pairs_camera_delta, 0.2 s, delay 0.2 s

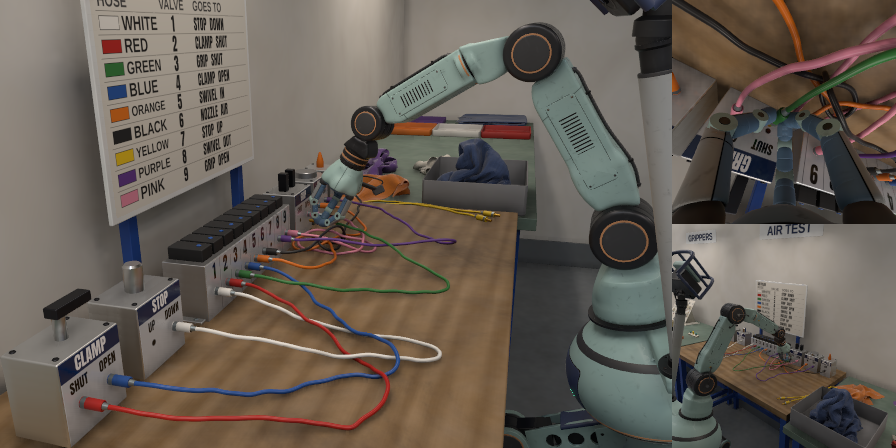R -32 -10 1384, -44 81 40, -28 30 -91, 5, tips 0 -18 145, 5 5 145, -5 4 145. Base. Camera 461, -1 -95 -30

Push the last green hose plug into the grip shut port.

position x=-1 y=+1 z=+0 rotation rx=+0.0 ry=+0.0 rz=+0.2 grip=+8 thumb thumb_x=+0 thumb_y=+19 thumb_z=-10 index index_x=-22 index_y=-15 index_z=-19 middle middle_x=+24 middle_y=-15 middle_z=-20 | base forward=+0 left=+0 turn_left=+0.0
